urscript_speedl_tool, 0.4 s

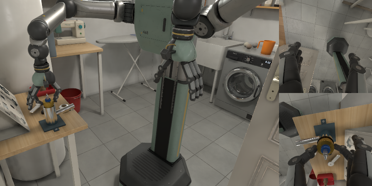R -403 442 781, 0 100 0, -83 0 -56, 40, tips 0 -30 145, 23 78 145, 0 28 146, -23 78 145. L 126 241 556, 0 100 0, -73 0 69, 126, tips 0 76 145, 23 -74 147, 0 -74 147, -23 -74 147. Base. Camera 573, 2 44 90, 100 -5 0

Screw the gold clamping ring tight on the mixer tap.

speedl(in_tool([0.002, 0.001, 0.000, 0.00, 0.00, -0.17]), a=5) # right
rq_move(176) # right
set_thumb([0.000, -0.042, 0.010]) # right
set_index([0.000, 0.000, 0.000]) # right
set_middle([0.000, 0.061, 0.020]) # right
set_ring([0.000, 0.000, 0.000]) # right
speedl(in_tool([0.000, 0.000, 0.000, 0.00, 0.00, 0.00]), a=5) # left
rq_move(0) # left
set_thumb([0.000, 0.000, 0.000]) # left
set_index([0.000, 0.000, 0.000]) # left
set_middle([0.000, 0.000, 0.000]) # left
set_ring([0.000, 0.000, 0.000]) # left
set_base([0.000, 0.000, 0.000])
